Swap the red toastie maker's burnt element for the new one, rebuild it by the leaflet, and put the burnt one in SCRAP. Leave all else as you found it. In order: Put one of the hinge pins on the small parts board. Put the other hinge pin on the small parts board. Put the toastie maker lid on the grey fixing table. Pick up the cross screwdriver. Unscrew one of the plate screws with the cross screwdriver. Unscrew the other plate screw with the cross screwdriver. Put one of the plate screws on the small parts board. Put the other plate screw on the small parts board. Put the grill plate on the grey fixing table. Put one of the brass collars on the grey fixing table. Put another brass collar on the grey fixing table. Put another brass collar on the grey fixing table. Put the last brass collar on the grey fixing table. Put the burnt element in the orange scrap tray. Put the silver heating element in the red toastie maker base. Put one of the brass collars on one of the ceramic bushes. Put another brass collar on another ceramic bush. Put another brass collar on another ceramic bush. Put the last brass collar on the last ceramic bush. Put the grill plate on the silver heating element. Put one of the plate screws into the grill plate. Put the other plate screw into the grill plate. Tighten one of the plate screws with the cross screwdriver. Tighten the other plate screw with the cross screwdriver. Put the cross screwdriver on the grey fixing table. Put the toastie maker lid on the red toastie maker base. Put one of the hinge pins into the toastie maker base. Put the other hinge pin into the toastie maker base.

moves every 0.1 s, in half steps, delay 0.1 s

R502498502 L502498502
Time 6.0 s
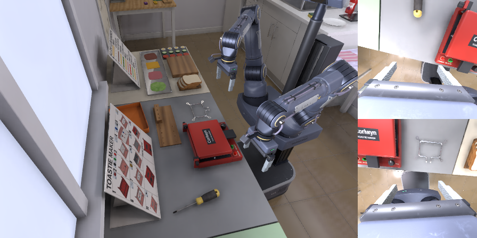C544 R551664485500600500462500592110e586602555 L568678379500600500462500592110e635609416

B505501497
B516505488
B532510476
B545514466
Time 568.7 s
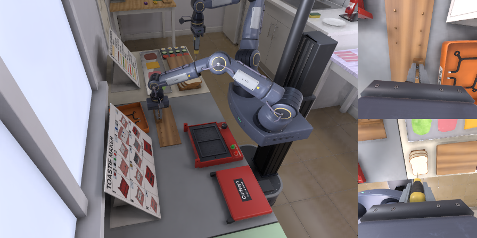C544 R517648555500600500479500598029e593578569 L465709469501600500403500478008e538621463

L502452500
L506442499500502500500
L515440496500502500500
L531450492e529454506
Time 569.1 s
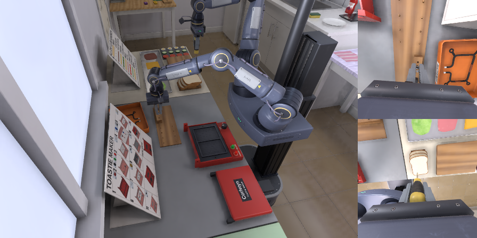C544 R517648555500600500479500598029e593578569 L466698469500600500402500479008e540615463

L551464485e539444509
L561484480
L566492477
L568498479
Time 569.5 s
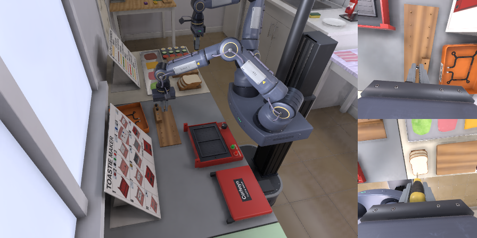C544 R517648555500600500479500598029e593578569 L476694466500600500402500479008e549603464

L568500479
L566500479
L566498477
L564496477
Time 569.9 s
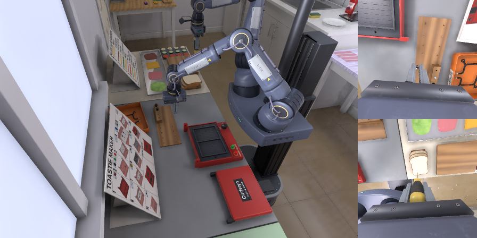C544 R517648555500600500479500598029e593578569 L490694462500600500402500479008e557594463

L566498479
L566500479
L566498479
L566498479
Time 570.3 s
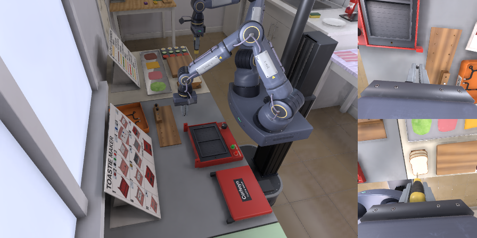C544 R517648555500600500479500598029e593578569 L503694457500600500402500479008e565587461

L566498479
L568500477
L566500479
L563510481
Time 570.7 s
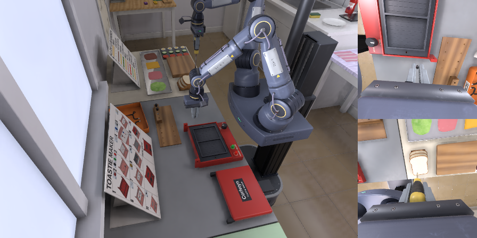C544 R517648555500600500479500598029e593578569 L516694453500600500402500479008e573581458

L557522482
L538538487
L519544493
L506536497
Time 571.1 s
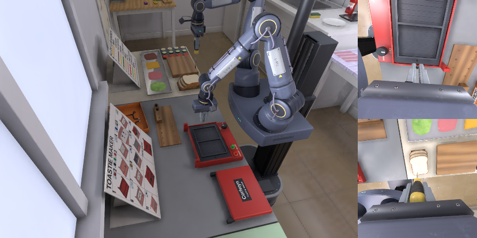C544 R517648555500600500479500598029e593578569 L524701451500600500402500479008e573581457

L502520498
L502508498
hold
hold
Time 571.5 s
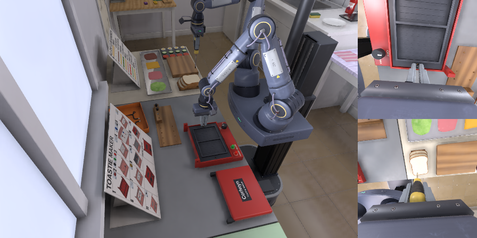C544 R517648555500600500479500598029e593578569 L524704451500600500402500479008e571582457

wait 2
L502500500498500500500
L502500498496500499500
L500500498494500499500
L500500498494500499500
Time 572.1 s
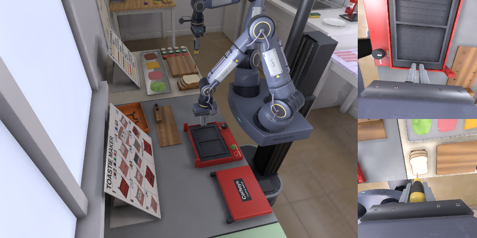C544 R517648555500600500479500598029e593578569 L524704451501600497402500478008e571583459

L502500498494500499500
L504500499494500499500
hold
L502500498498500500500
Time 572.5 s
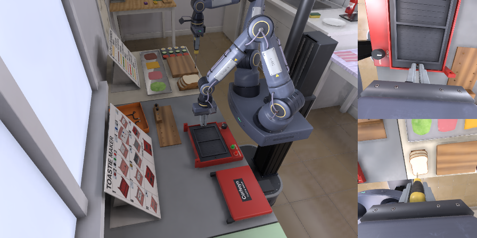C544 R517648555500600500479500598029e593578569 L524704451502600493402500479008e571584462

hold
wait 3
L502502498
L502504498
hold
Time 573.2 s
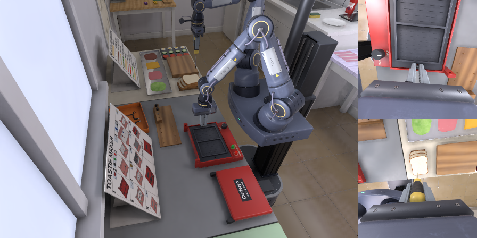C544 R517648555500600500479500598029e593578569 L524705451502600493402500478008e571584462

L502502500
L502502500
L500504498
L500502498
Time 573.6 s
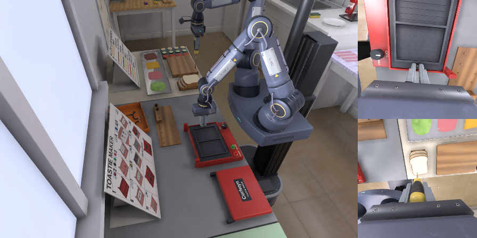C544 R517648555500600500479500598029e593578569 L524705451502600493402500478008e570585462

L502502498
L502502500
L502504498
L502504498
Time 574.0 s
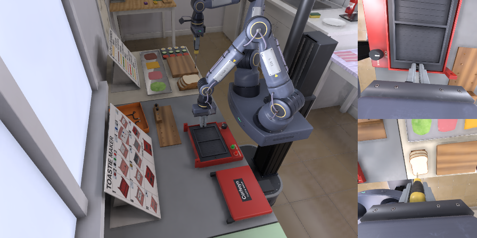C544 R517648555500600500479500598029e593578569 L524706451502600493402500478008e569585463

L502504498
L502498498
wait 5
L502498498500500500510
hold
hold
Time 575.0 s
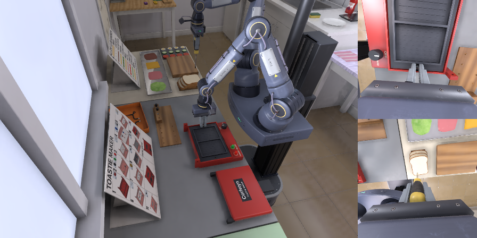C544 R517648555500600500479500598029e593578569 L524707451502600493402500478008e569585463

hold
L502500498
hold
hold
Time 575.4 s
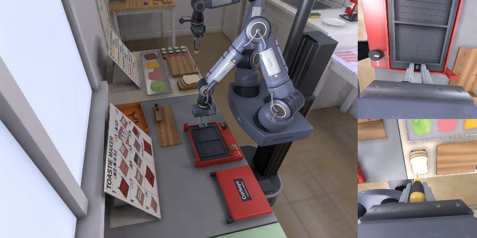C544 R517648555500600500479500598029e593578569 L524707451502600493402500478018e569585463

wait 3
L502492498
L500482500
L500466500504500503500
L500454502506500503500
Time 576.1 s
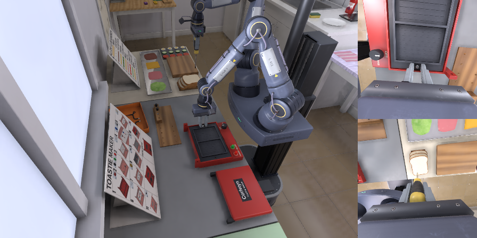C544 R517648555500600500479500598029e593578569 L523704451502600493402500479018e571584462

L489450509508500503500
L471452516510500501500
L455468520
L444482523
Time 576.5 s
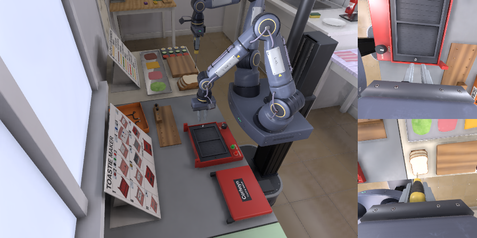C544 R517648555500600500479500598029e593578569 L519695453500600499402500478018e574581458

L440494526
L438496526
L438498526
L438500524
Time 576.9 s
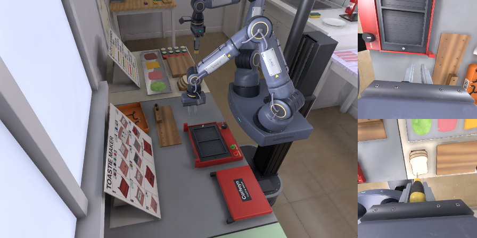C544 R517648555500600500479500598029e593578569 L506693459501600499402500478018e567587462

L438500524
L436498525
L438498526
L440498526
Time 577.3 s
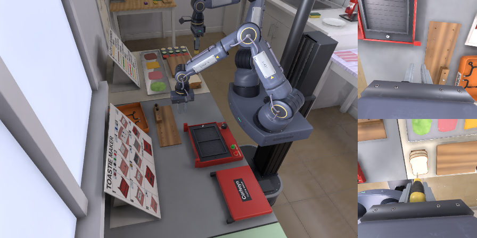C544 R517648555500600500479500598029e593578569 L493693464501600499402500479018e558594465

L438500526
L438500526
L438502526
L438500524
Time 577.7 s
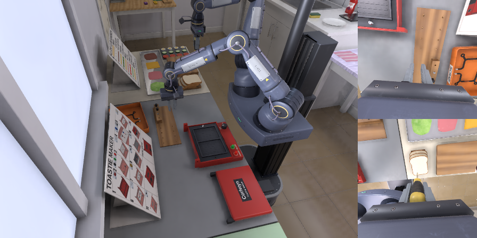C544 R517648555500600500479500598029e593578569 L480694470501600499402500478018e550603466

L438502526
L438506526
L446522523
L457536518
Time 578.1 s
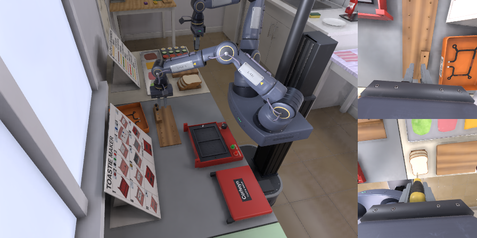C544 R517648555500600500479500598029e593578569 L467695475501600499402500478018e541616466

L477548509
L492548501
L502536498
L502522498
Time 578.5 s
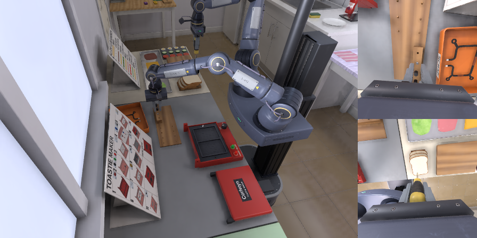C544 R517648555500600500479500598029e593578570 L462704477501600499402500478018e537624466

hold
L502502498
hold
hold
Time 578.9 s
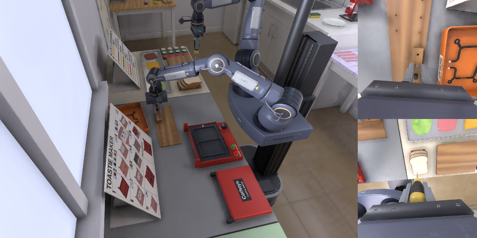C544 R517648555500600500479500598029e593578569 L462707477500600499402500478018e537625466

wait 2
L502500500
L500502500
L500504502
L502504500502498500500
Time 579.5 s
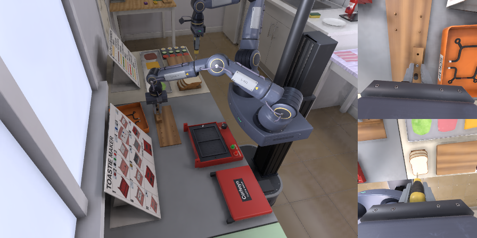C544 R517648555500600500479500598029e593578569 L462707477500600499402500478018e537625466

L502504500
L502502500
L502504500
L502504500
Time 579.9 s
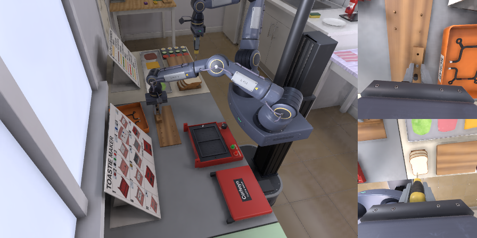C544 R517648555500600500479500598029e593578569 L462708478500600500403500478018e536626466

L502504498
L502504498
hold
hold
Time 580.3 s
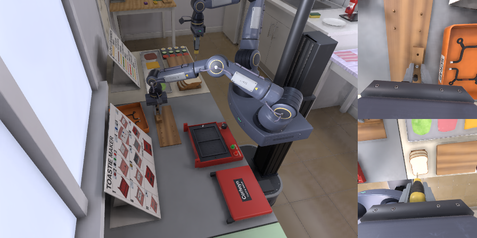C544 R517648555500600500479500598029e593578569 L462709478500600500403500478018e536627466

hold
L502498498500500500493
hold
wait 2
L502498498500500500496
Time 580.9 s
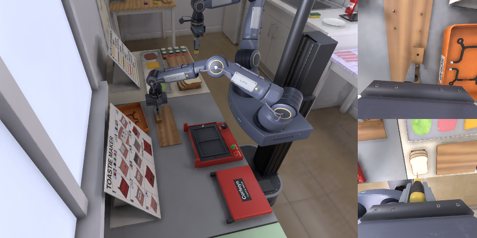C544 R517648555500600500479500598029e593578569 L462709477500600500403500478011e536627466

hold
L502498498500500502497
hold
hold
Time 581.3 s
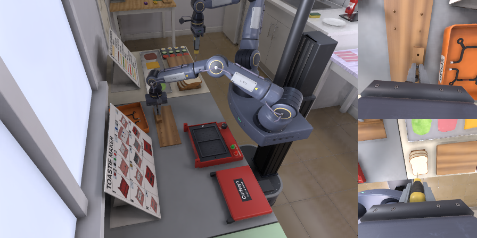C544 R517648555500600500479500598029e593578569 L462709477500600500403500478008e536626466

hold
hold
hold
L502498498500500500505
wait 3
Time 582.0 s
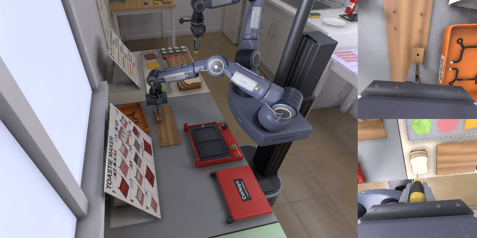C544 R517648555500600500479500598029e593578569 L462709477500600500403500478013e536626466

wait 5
L504500499
hold
L502502500
hold
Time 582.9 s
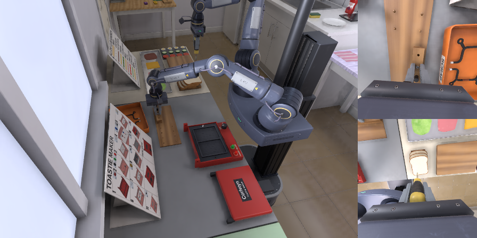C544 R517648555500600500479500598029e593578569 L462710478500600500403500478013e536626466

hold
L502498498
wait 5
L502498498500500500496
hold
L502498498500500500496
hold
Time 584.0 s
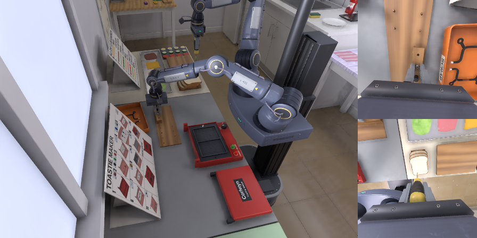C544 R517648555500600500479500598029e593578569 L462710478500600500403500478008e536626466

L502498500500500500497
hold
hold
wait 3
L502492498
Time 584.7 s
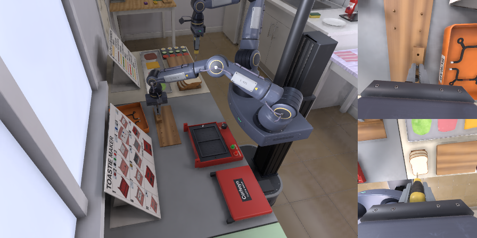C544 R517648555500600500479500598029e593578569 L462710478500600500403500478008e536627466

L503482496
L503464496
L505450497502502500500
L507438493
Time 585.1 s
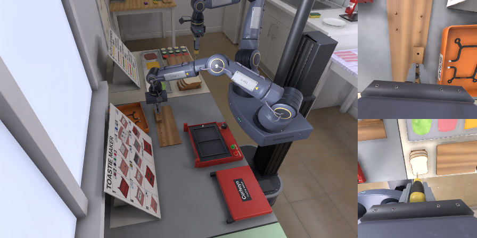C544 R517648555500600500479500598029e593578569 L462703477500600500402500478008e537623465

L514438486
L528450472
L542470457
L552486447
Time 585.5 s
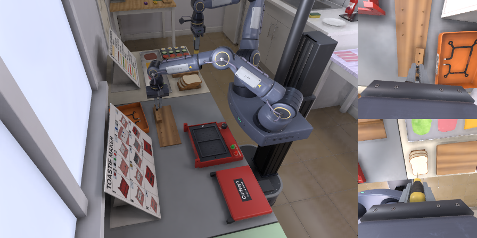C544 R517648555500600500479500598029e593578569 L467694472500600501402500478008e542612464

L552492445
L550498444
L552498445
L552500447
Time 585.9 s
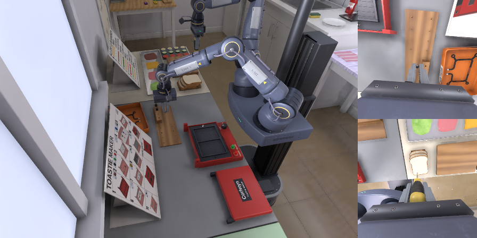C544 R517648555500600500479500598029e593578569 L477693461500600501402500479008e549601460

L552498447
L550498446
L550498446
L552500445
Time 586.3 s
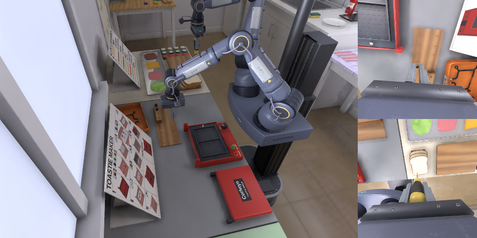C544 R517648555500600500479500598029e593578569 L487693451500600501402500479008e554593455

L552500447
L552500447
L552500445
L552500447
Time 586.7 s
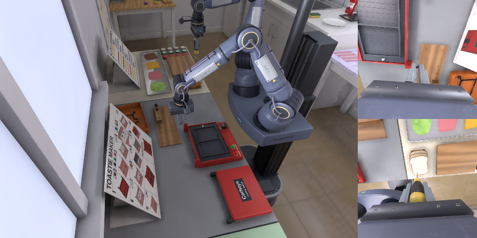C544 R517648555500600500479500598029e593578569 L497694440500600501402500479008e559587449

L552500447e521480479
L552502447
L552502447
L552500445
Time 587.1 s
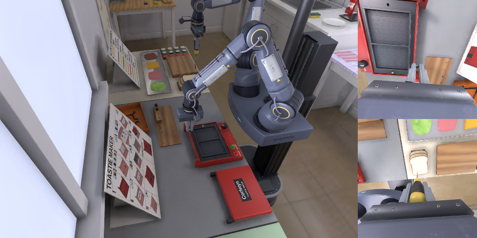C544 R517648555500600500479500598029e593578569 L508694429500600501402500479008e564583444

L552498447
L554496447
L552496449
L552498449
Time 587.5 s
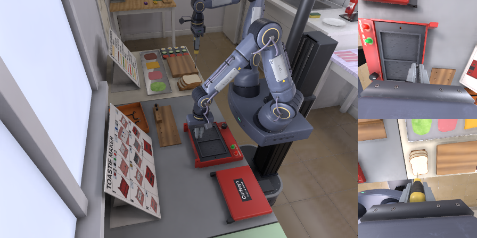C544 R517648555500600500479500598029e593578569 L518694418500600501402500479008e570579437

L554498447
L552500447
L552502447
L549510450
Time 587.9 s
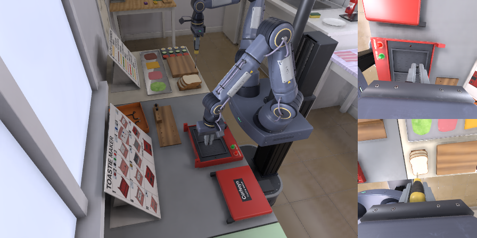C544 R517648555500600500479500598029e593578569 L528694408500600501402500479008e575576430

L547520454
L531534468
L516542484
L506536497
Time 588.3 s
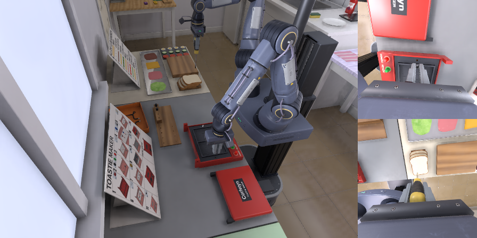C544 R517648555500600500479500598029e593578569 L535700401500600501402500479008e573578424

L504524501
hold
hold
hold
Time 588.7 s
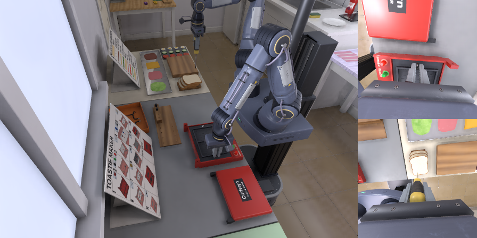C544 R517648555500600500479500598029e593578569 L535704401500600501402500479008e571579424

hold
hold
hold
L500500500
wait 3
L502500500
L502502498
hold
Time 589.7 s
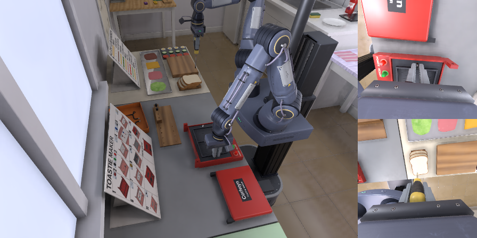C544 R517648555500600500479500598029e593578569 L535704401500600501402500479008e570579424

L500502498
L500502498
L502504498
L502504500
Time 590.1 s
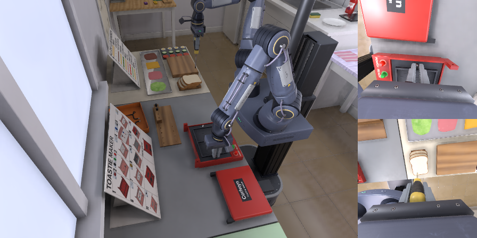C544 R517648555500600500479500598029e593578569 L535705401500600501402500478008e570580423

L502504500
L502504500
L502504498
hold
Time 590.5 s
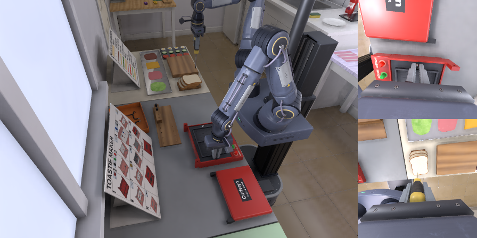C544 R517648555500600500479500598029e593578569 L535706401500600501402500479008e569580423

L502502498
L502504498
hold
L500502498
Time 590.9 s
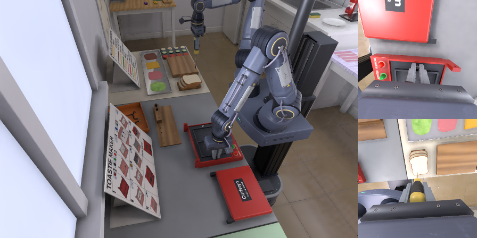C544 R517648555500600500479500598029e593578569 L535707401500600501402500479008e568581423

L502498500
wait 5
L500500498500500500510
hold
hold
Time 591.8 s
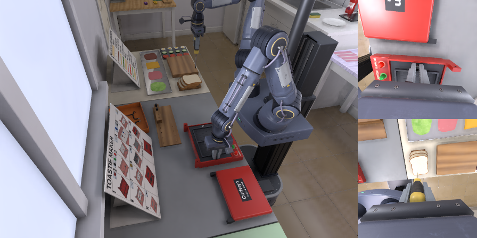C544 R517648555500600500479500598029e593578569 L535707401500600501402500479008e568581423

hold
hold
hold
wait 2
R503498492 L504496501
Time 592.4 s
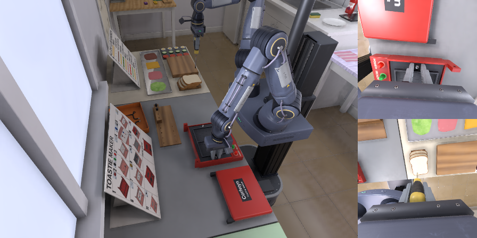C544 R517648555500600500479500598029e593578569 L535707400500600500402500479018e568581423

R504498484 L504494501
R506500469 L502490500
R507500452 L502486498
R507504438 L502482498
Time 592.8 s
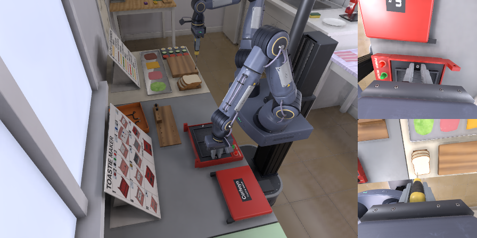C544 R517648549500600500479500598029e592578569 L535705401500600500402500478018e569580423

R506504430 L502478498
R506504430 L502472500
R506504430 L502466498
R506504430 L503462494
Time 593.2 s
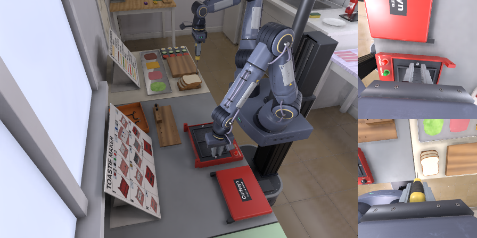C544 R518649535500600500479500598029e588576566 L535700400500600501402500479018e574577424

R504504430 L504460488502500500500
R504502430 L505462477508500501500
R506502428 L507464467516500504500
R506502428 L510468457520500505500
